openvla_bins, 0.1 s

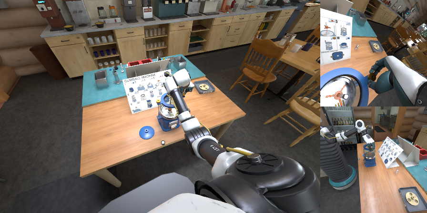R 152 -85 817, -2 67 74, 55 -62 57, 18, tips 16 31 124, 24 63 125, 6 64 125, -10 41 57, -22 42 51. Base. Head -25 48. Camera 839, 0 -67 -74

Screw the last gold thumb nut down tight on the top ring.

128 128 128 128 155 158 8 128 128 128 128 128 129 128 128 128 128 129 127 128 128 128 128 128 128 128 128
